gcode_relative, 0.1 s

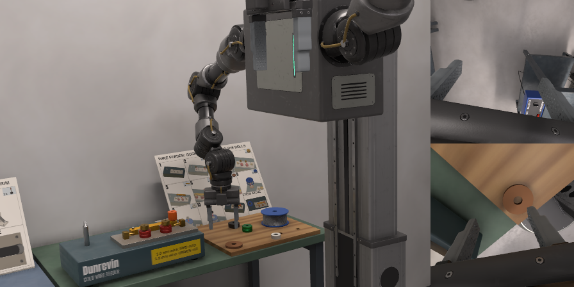R 119 -400 848, -1 0 -100, -89 45 1, 70. L 411 482 1386, 0 0 -100, 0 100 0, 110. Base. Camera 849 1226 1417, -40 -90 -17, -91 41 -5

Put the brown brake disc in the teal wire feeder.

T1 G91 G1 X-8.0 Y3.3 Z-9.6 A0.0 B0.1 C2.1 S69.9
